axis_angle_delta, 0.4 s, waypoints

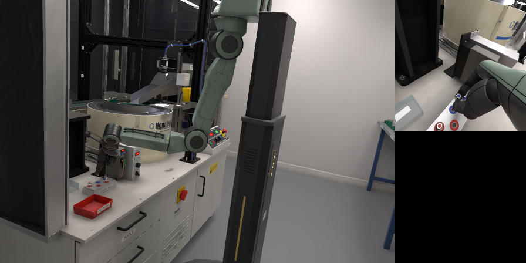R 569 167 102, 33 15 -93, 35 -94 -3, 0, tips 19 45 148, 22 66 150, 8 54 76, -13 52 67. Base. Camera -388 1190 638, 41 -88 -23, -89 -44 10

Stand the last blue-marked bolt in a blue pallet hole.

position: 0.0 -0.2 -1.8; rotation: -0.39 -0.03 0.92 3.8; thumb: 0.0 0.4 -0.1; index: 0.1 -0.5 -0.1; middle: 0.0 -0.1 0.4; ring: 0.0 -0.1 0.3
base: 0.0 0.0 0.0
